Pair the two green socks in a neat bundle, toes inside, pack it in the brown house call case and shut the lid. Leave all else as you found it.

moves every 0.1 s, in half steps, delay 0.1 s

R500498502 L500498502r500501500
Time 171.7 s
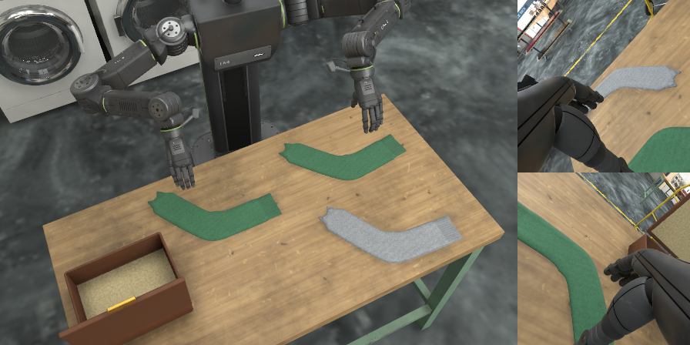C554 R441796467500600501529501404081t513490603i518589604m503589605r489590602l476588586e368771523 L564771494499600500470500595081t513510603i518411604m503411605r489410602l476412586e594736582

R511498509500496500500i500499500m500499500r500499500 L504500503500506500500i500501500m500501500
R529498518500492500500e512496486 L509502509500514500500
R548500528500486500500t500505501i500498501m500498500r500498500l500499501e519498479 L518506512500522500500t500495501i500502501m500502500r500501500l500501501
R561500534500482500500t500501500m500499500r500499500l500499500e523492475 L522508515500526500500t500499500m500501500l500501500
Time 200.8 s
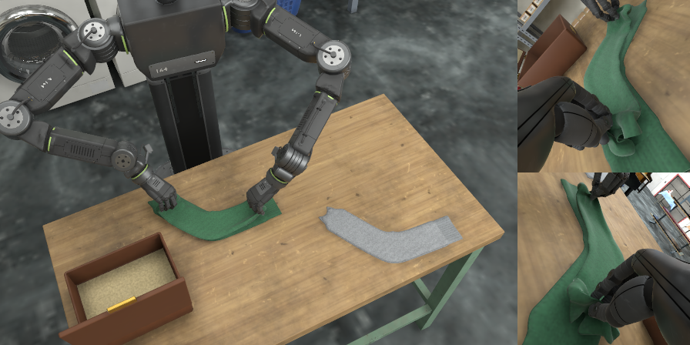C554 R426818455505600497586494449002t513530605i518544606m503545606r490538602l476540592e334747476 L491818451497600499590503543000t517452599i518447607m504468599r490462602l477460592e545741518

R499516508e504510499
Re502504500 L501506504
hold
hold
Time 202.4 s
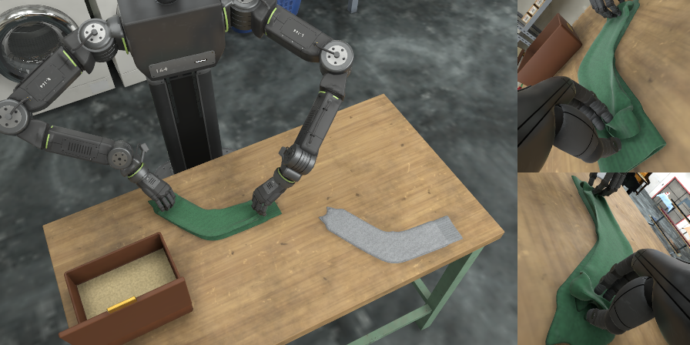C554 R421823460507600496586492449020t512523604i518556605m503556605r489556602l476558592e330749480 L496821454495600499590505543020t512477604i518444605m503445605r489444602l476443592e547744522

R491494505t500490500i500510500m500510500r500510500l501510500 L511496509t500511500i500489500m500489500r500489500l500489500
R495490505t500485500i500514500m500515500r500512500l500515500 L509492507t500515500i500486500m500484500r500488500l500484500
R499484504t500484500i500516500m500516500r500514500l500515499 L507488505t500517500i500485500m500483500r500486500l500484498
R498480502r500511500 L502484504t500518500i500484500m500483500r500483499l500486496
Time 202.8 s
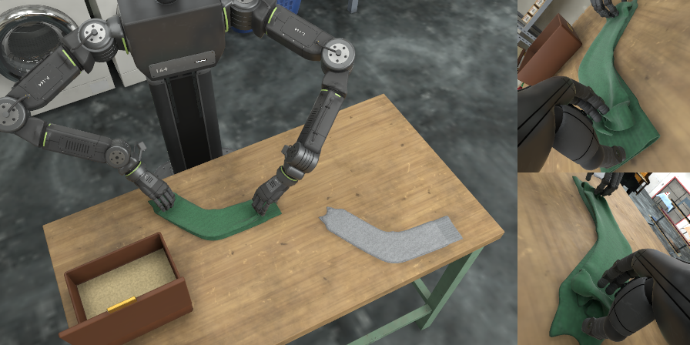C554 R420822461507600496586492449045t512511605i518568606m503569605r489567602l477572592e328749482 L498821455495600498590505543047t512490604i518430605m503431605r489432603l477427592e548744524

R498478502l500504499 L502480504t501518499i500487500m500483500r500483500l500487494
R498484502 L502484504i500492500m500488500r500489500
R500490502 Li500495499r500493500
Li500497499
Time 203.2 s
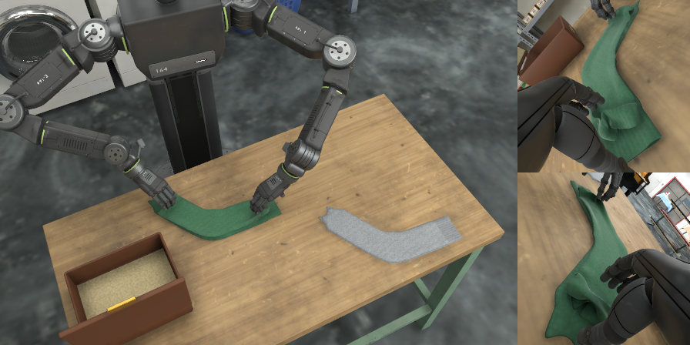C554 R420818461507600496586492449061t512503604i518576605m503576605r489576602l477578591e327747482 L499818456496600498590505543081t513510603i518414605m503411605r489413603l477413586e549743525

hold
hold
R504498499t500502500i500498500m500498500r500498500l500498501 L492498497500508500500t500498501i500503501m500503500r500502500l500502501
R509498495500502502500t501505500m500499500r500496500l500496501 L485496494500514500500t500493501i500508501m500508500r500507500l500506503
R513496492502502504500t500502500m500498500r500499500l500498501 L479496491500520498500i500506501m501500500r500505500l500504502
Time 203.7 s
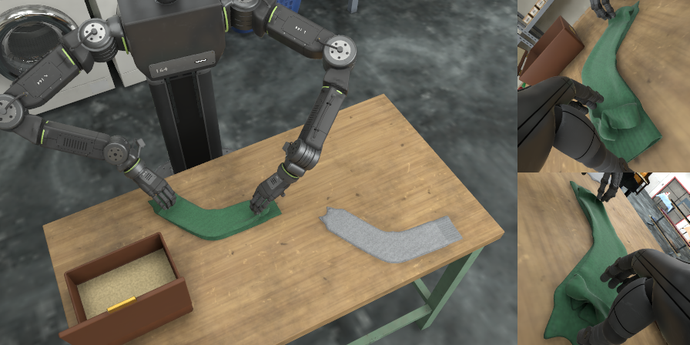C554 R420818461507600496586492449061t512503604i518576605m503576605r489576602l477577591e328747482 L498818456496600499591505542081t513510603i518412605m503411605r489411603l477413586e549743525

R515496490502502504500t500504500i500496500m500495500r500496500l500496500 L478496489501520496500t500488503i500504501m500502500r500505500l500504502
R515496490502502504500t500503500i500495500 L478496489501520496500t500501501i500501500m500502500r500501500l500497499
R515498490501502504500t500505500m500495500r500495500l500496500 L478496489501520496500t499498500i500506500m500509500r500506500l500501501
R513498492501502504500t500501500i500499500m500499500 L479496491500520498500t499495498i500509499m500512500r500510500l500506503
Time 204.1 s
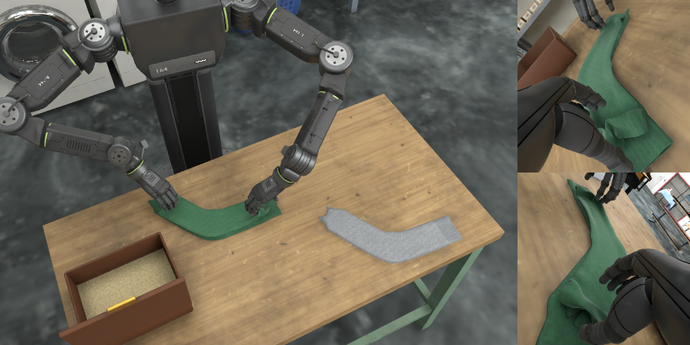C554 R422818459505600497585494448052t513507604i518572605m503572605r489572602l477572592e330747479 L495817453497600500595503531071t513501606i518419606m503416605r489418603l477417588e546744520

R513498492501500504500t500507500i500497500m500498500 L481498490500518498500t500492499i500509499m500512500r500511500l500508504
R509508495t500502500i500498500m500498500r500499500 L487512494500512498500t500492500i500508500m500510500r500510500l500510503e481504478
R504520499t500505500i500497500 L494526499t500496500i500505500m500505500r500505500l500509501
R500528502t500499500i500499500 L498532502t500496500m500503500r500503500l500505500
